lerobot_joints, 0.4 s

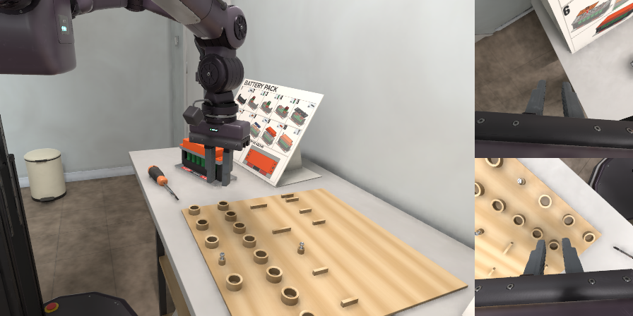R joints 108 59 -127 105 -66 3 -98, 452 -312 131, 1 0 -100, -79 62 0, 23. L joints 107 48 -124 82 -71 14 -78, 540 339 172, 0 0 -100, -37 -93 0, 23. Torso joints 837. Base. Camera 326 -893 389, 26 91 -34, 97 -26 5
{"right_j1.pos": 107.7, "right_j2.pos": 58.6, "right_j3.pos": -127.0, "right_j4.pos": 105.0, "right_j5.pos": -66.3, "right_j6.pos": 3.0, "right_j7.pos": -97.7, "right_grip.pos": 21, "left_j1.pos": 107.5, "left_j2.pos": 48.1, "left_j3.pos": -123.8, "left_j4.pos": 82.5, "left_j5.pos": -70.8, "left_j6.pos": 14.2, "left_j7.pos": -78.4, "left_grip.pos": 21, "t1.pos": 836.9, "forward.pos": 0.0, "left.pos": 0.0, "turn_left.pos": 0.0}

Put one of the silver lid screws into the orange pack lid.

{"right_j1.pos": 105.8, "right_j2.pos": 69.8, "right_j3.pos": -126.4, "right_j4.pos": 97.8, "right_j5.pos": -67.7, "right_j6.pos": 2.3, "right_j7.pos": -104.3, "right_grip.pos": 21, "left_j1.pos": 107.3, "left_j2.pos": 47.9, "left_j3.pos": -123.9, "left_j4.pos": 82.2, "left_j5.pos": -70.7, "left_j6.pos": 14.2, "left_j7.pos": -78.5, "left_grip.pos": 21, "t1.pos": 837.4, "forward.pos": 0.1, "left.pos": 0.0, "turn_left.pos": 0.0}
